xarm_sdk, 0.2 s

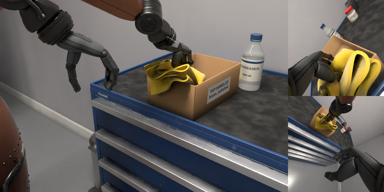R 428 -102 1082, 0 0 -100, 97 26 0, 45, tips 13 10 104, 17 68 105, 4 68 105, -10 69 102. L 657 151 1000, 5 5 -100, -79 -61 -7, 17, tips 11 -25 104, 17 -62 105, 2 -46 109, -11 -46 103. Camera 502 -615 1293, 5 90 -43, 100 -6 -2
right.set_servo_cartesian([428.1, -101.7, 1081.6, -179.9, 0.1, 105.0])
right.set_gripper_position(479)
right.move_thumb(12.7, 10.1, 104.2)
right.move_index(17.4, 68.0, 105.1)
right.move_middle(3.6, 68.3, 105.1)
right.move_ring(-10.4, 68.9, 102.3)
left.set_servo_cartesian([656.6, 150.5, 1000.4, -176.2, 0.4, -52.1])
left.set_gripper_position(177)
left.move_thumb(11.0, -24.7, 103.8)
left.move_index(17.3, -61.9, 105.2)
left.move_middle(2.1, -46.3, 109.2)
left.move_ring(-11.2, -45.5, 102.9)

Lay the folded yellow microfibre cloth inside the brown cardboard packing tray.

right.set_servo_cartesian([428.1, -101.4, 1081.6, -179.9, 0.0, 105.0])
right.set_gripper_position(476)
right.move_thumb(12.6, 9.9, 104.4)
right.move_index(17.4, 68.1, 105.1)
right.move_middle(3.8, 68.2, 105.1)
right.move_ring(-10.0, 68.6, 101.9)
left.set_servo_cartesian([675.2, 166.5, 977.3, -174.8, 0.1, -52.0])
left.set_gripper_position(19)
left.move_thumb(13.8, -40.4, 98.8)
left.move_middle(3.9, -33.0, 102.3)
left.move_ring(-10.9, -44.2, 102.4)
